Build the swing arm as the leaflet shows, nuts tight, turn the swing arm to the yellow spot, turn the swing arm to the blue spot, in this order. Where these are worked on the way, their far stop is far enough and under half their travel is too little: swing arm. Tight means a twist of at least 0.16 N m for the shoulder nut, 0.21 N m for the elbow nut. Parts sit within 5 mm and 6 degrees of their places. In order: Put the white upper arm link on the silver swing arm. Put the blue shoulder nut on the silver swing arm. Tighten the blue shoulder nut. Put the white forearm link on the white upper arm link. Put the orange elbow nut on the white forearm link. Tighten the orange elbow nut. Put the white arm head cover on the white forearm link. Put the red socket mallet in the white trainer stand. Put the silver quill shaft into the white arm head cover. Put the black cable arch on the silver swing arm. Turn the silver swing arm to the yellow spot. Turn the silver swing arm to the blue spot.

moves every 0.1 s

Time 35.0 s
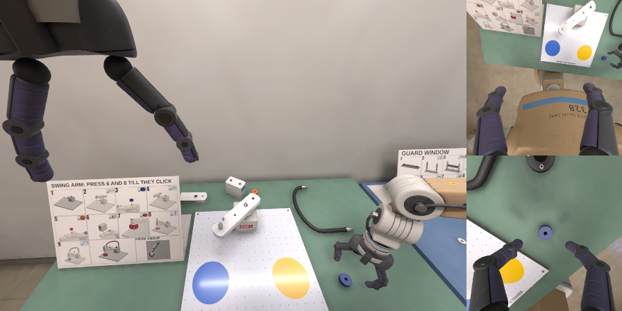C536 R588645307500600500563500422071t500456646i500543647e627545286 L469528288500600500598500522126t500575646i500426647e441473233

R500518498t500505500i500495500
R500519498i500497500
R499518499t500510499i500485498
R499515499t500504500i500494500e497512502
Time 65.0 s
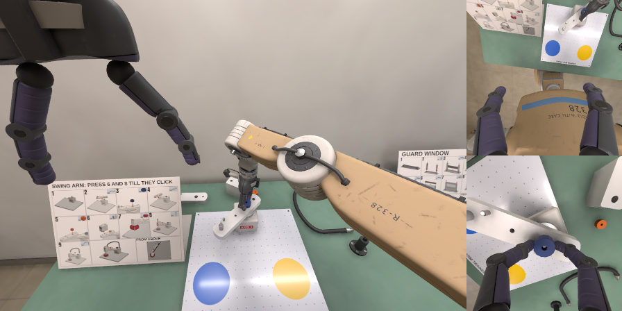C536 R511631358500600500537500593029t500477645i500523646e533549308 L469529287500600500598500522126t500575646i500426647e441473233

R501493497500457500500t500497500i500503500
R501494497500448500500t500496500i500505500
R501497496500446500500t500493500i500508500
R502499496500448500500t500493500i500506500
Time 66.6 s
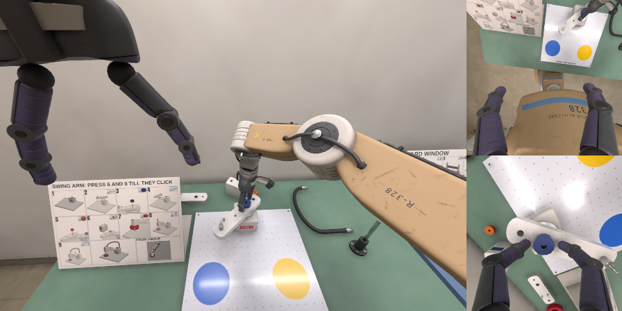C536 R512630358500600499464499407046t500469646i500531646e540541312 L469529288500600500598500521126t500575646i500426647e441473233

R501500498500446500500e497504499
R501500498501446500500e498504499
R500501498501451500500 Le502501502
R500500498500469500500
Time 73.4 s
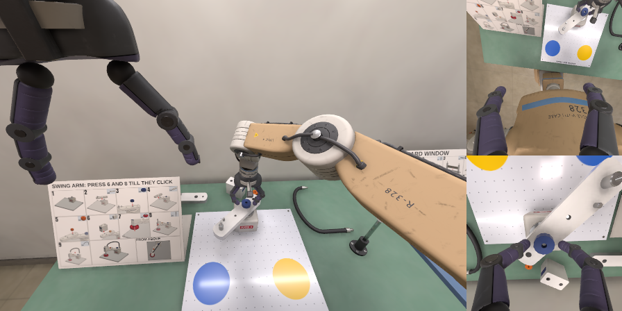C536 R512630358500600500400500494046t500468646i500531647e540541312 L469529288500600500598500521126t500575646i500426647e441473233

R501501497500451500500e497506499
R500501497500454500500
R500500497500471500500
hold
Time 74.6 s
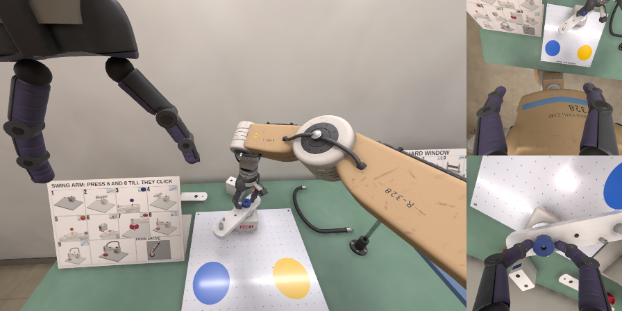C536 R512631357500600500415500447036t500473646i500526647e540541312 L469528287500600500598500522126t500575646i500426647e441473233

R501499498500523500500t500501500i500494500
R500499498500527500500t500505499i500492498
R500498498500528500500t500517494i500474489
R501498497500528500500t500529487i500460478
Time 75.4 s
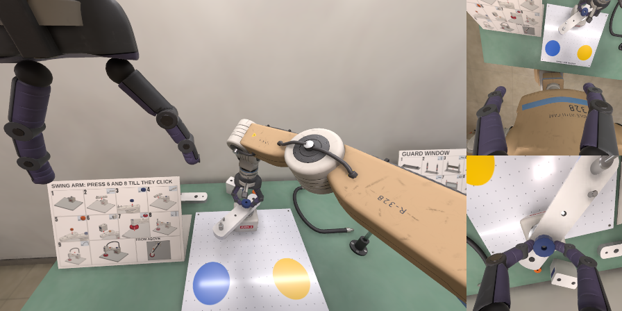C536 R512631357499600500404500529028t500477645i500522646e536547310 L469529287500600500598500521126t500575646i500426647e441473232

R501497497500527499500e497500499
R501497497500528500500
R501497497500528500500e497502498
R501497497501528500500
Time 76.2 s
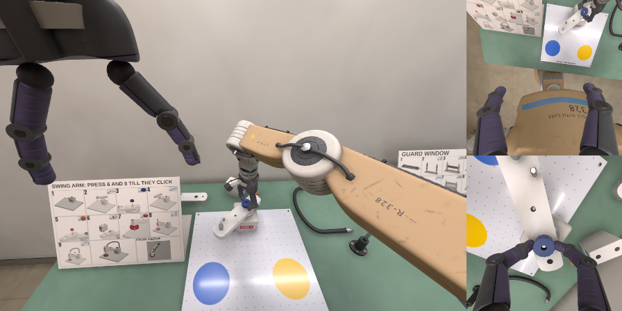C536 R511632358500600500458500591028t500477645i500521646e535547310 L469529287500600500598500521126t500575646i500426647e441473233

R501497497500528500500e498501499
R501497497500527500500e498502499
R501498497500527500500
R501497497500528500500
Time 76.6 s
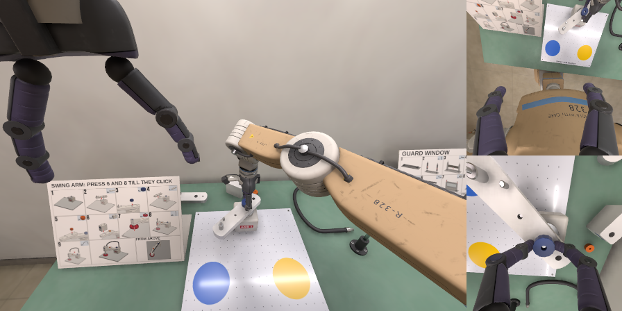C536 R511631358500600500498500600028t500477645i500521646e534548309 L469528287500600500598500522126t500575646i500426647e441473232

R501497497500528500500
R501497497500527500500e498501499
R501497497500526500500
R501497497500520500500
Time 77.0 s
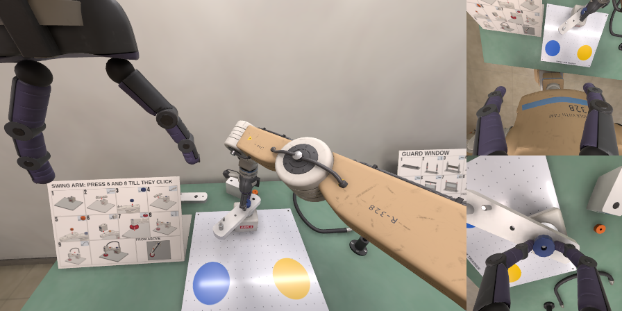C536 R511631358500600500537500593028t500477645i500521646e532550308 L469529287500600500598500521126t500575646i500426647e441473233

R501497497500512500500
R501497497500506500500
hold
hold
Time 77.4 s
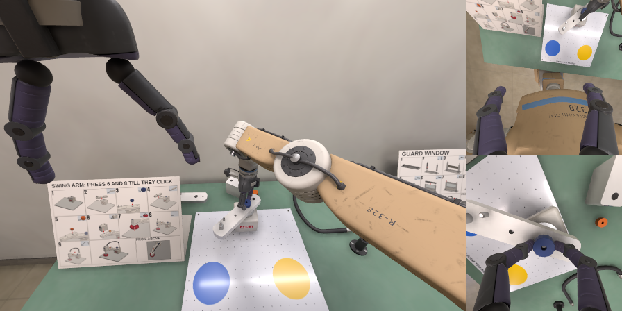C536 R511631358500600500544500590028t500477645i500521646e532550307 L469529287500600500598500522126t500575646i500426647e441473233

R501497498500499500500t500524490i500465482
R501496498500495500500t500508497i500487496
R501494498501478500500t500499500i500501500
R501493497501460500500t500497500i500503500
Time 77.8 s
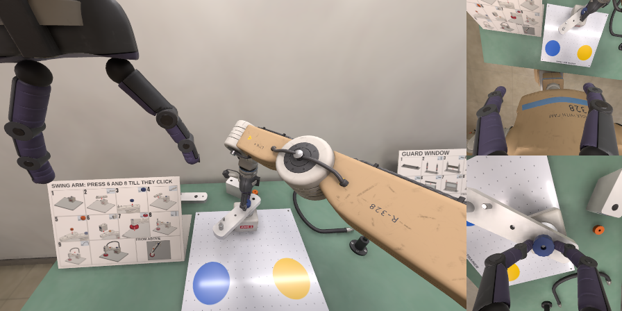C536 R511631358500600500523500597032t500474645i500523646e533549308 L469529288500600500598500522126t500575646i500426647e441473233

R501494497500452500500t500496500i500505500
R501496496500450500500t500494500i500509500
R501498496500451500500t500493500i500507500e511487505
R501499497499450500500t500497500
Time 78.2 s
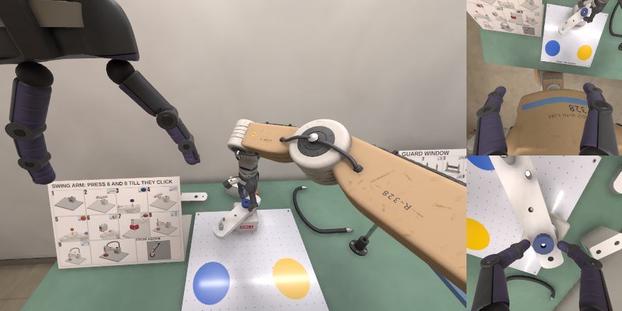C536 R511630358500600501451500587046t500467645i500530646e538543311 L469529288500600500598500521126t500575646i500426647e441473233

R501499497499451500500
R500498497500451501500e502499501
R501498497500451501500 Le502502501
R501499497500451500500e499503500
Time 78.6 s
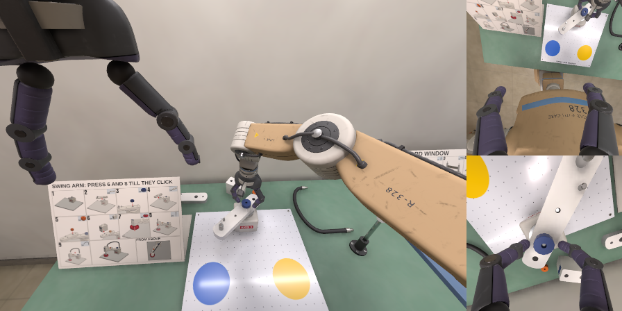C536 R512630357500600500405500531047t500468645i500531646e540540312 L469529288500600500598500522126t500575646i500426647e441473233

R501499497500451500500e497505499
R501500498500451500500e496505499
R500501498500450500500e496505498
R499502497500454500500
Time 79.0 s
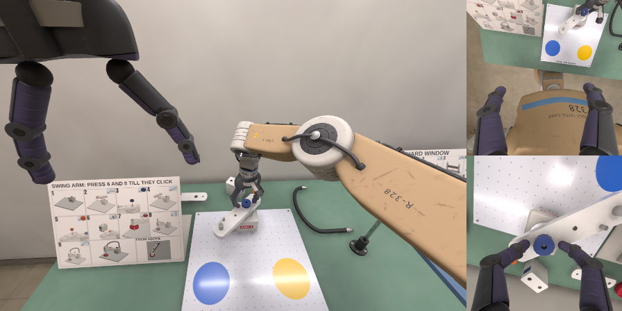C536 R512630357499600499409499459047t500468645i500531646e540541312 L469529288500600500598500522126t500575646i500426647e441473233

R500501498501470500500e498503499
hold
hold
hold
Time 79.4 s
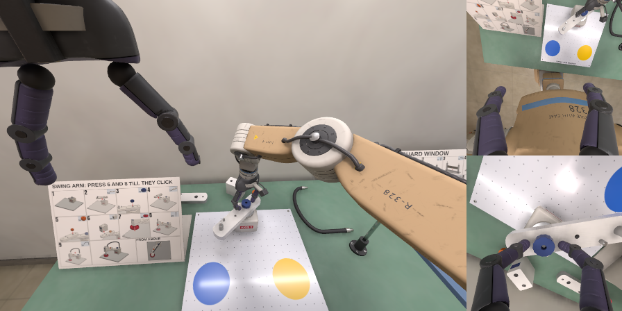C536 R512632358500600500417500444047t500468645i500531646e540542312 L469529288500600500598500522126t500575646i500426647e441473233

R501498498500501500500t500504500i500496500
R501497498500502500500
R500498498500503500500i500496500
R500498498500504500500t500504500i500496500
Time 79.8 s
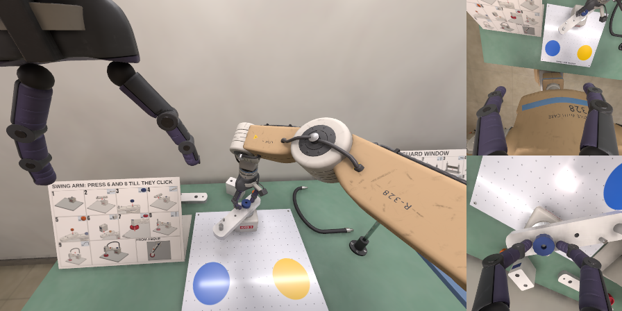C536 R512631358499600500416499446040t500471645i500528646e539542311 L469529288500600500598500522126t500575646i500426647e441473233

R501499498500513500500i500496500
R501498497500523500500t500504500i500496500
R501498497500527500500t500504500i500496500
R501499497500528499500t500499500i500496500
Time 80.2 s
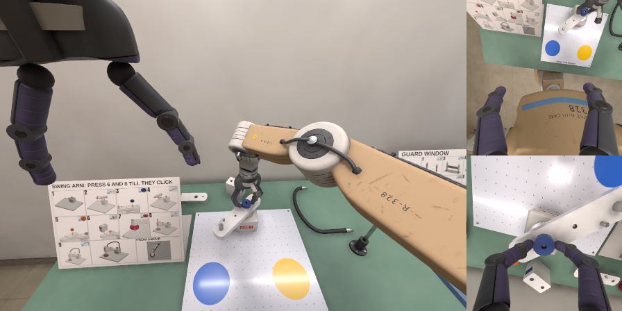C536 R512631358500600500403499477032t500475646i500524646e538544311 L469529288500600500598500522126t500575646i500426647e441473233

R501499497500528499500t500499500i500500501
R500499497500528500500t500511497i500482494
R501499498500527500500t500525491i500466484e496506498
R501498498500527500500t500533485i500455473
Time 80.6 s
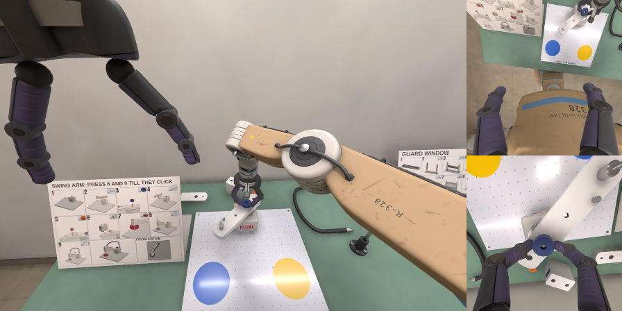C536 R512631358500600499401500514030t500475646i500522646e535547310 L469529288500600500598500522126t500575646i500426647e441473233

R502498497501528500500i500457474e499502499
R501498497501528500500t500532484i500456473e502499501
R501498497500528500500i500456474e503498501
R501497497500528500500
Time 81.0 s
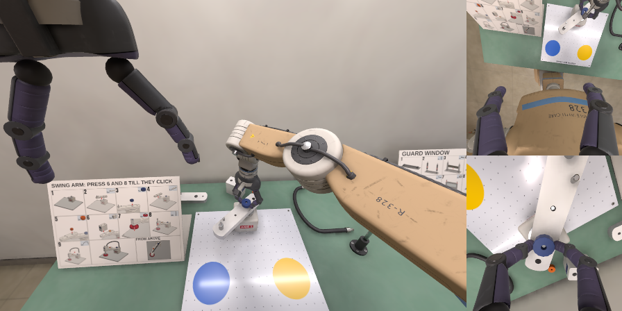C536 R511631358500600500418500557028t500477645i500522646e536546310 L469528287500600500598500522126t500575646i500426647e441473232

R501497497500528500500e499501499
R501498497500528500500
R501497497500527500500e499500500
R502497497500527500500e502498501
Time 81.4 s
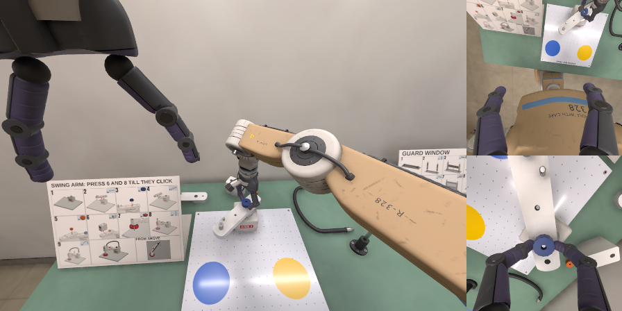C536 R511631358500600500448500585028t500477645i500522646e535547309 L469528287500600500598500521126t500575646i500426647e442473232

R502498497500528500500
R501498497501528500500e499501499
R501498496501529500500e500500500
R501498497500528500500
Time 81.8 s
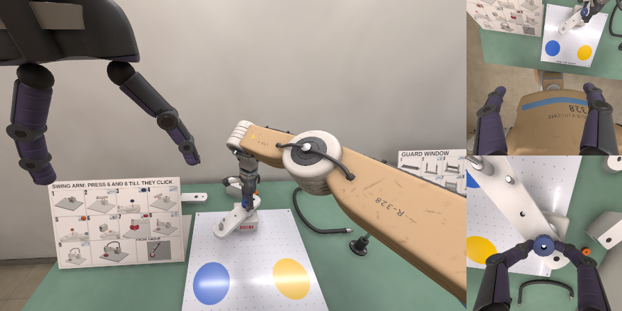C536 R511632358500600500488500599028t500477645i500522646e535548310 L469529288500600500598500521126t500575646i500426647e441473233

R501498497500527500500e492507496
R501498496500526500500
R501498496500520500500
R501498496500514500500
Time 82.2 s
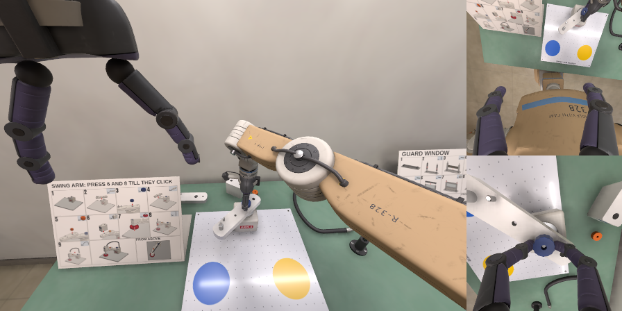C536 R511631358500600500521500598028t500477645i500522646e533549308 L469529287500600500598500522126t500575646i500426647e441473233

R501498496500510500500
R501498497500509500500
R501498497500498500500
hold
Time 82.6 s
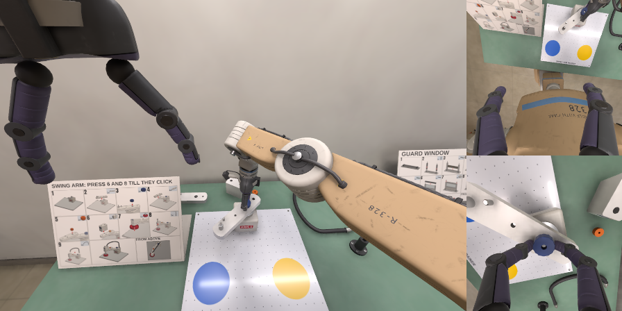C536 R511631358500600500525500597028t500477645i500522646e532550308 L469529287500600500598500522126t500575646i500426647e441473233

hold
hold
hold
R501497496500500500500t500522492i500469486
R501496496500495500500t500505499i500492498e506495504
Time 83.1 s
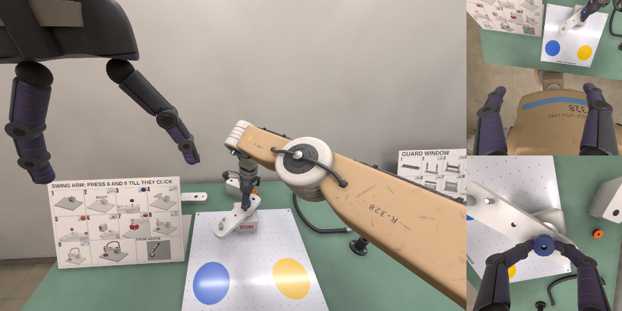C536 R511631358500600500523500597029t500477645i500522646e532550308 L469529288500600500598500522126t500575646i500426647e441473233

R500495496500478500500t500498500i500501500
R500494497500459501500t500496500i500503500
R500494497500450501500t500493500i500507500
R501496497500448500500t500492500i500508500
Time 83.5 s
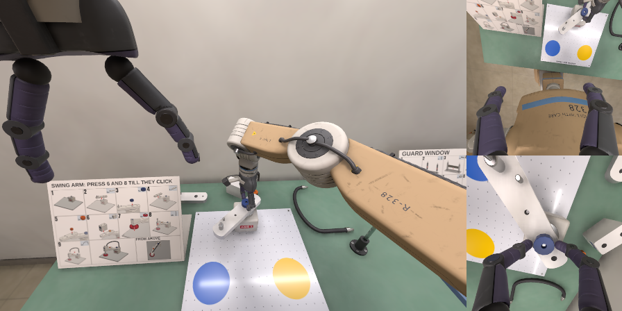C536 R511629358500600500463500593039t500471645i500527647e537544311 L469528287500600500598500522126t500575646i500426647e441473232

R500499497500449500500t500495500i500506500
R501500498500448500500t500499501i500503500
R501500498500449501500e502498500
R502500498500452501500
